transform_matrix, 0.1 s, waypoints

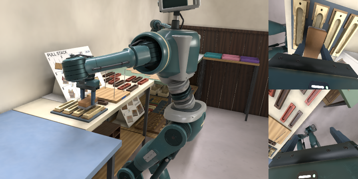R 292 -332 231, 1 -1 -100, -42 -91 1, 110. L 365 242 51, 0 0 -100, 99 14 0, 49. Base. Camera -401 1114 493, 47 -83 -30, -86 -51 6
right matrix: 0.906 -0.424 0.007 0.292 -0.424 -0.906 -0.014 -0.332 0.012 0.009 -1.000 0.231; gripper: 0.110
left matrix: -0.135 0.991 0.001 0.365 0.991 0.135 0.001 0.242 0.001 0.001 -1.000 0.051; gripper: 0.049
base: 0.000 0.000 0.000

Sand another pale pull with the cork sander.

right matrix: 0.908 -0.418 0.007 0.291 -0.418 -0.908 -0.011 -0.331 0.011 0.007 -1.000 0.232
left matrix: -0.135 0.991 0.001 0.357 0.991 0.135 -0.003 0.292 -0.003 0.001 -1.000 0.048; gripper: 0.036
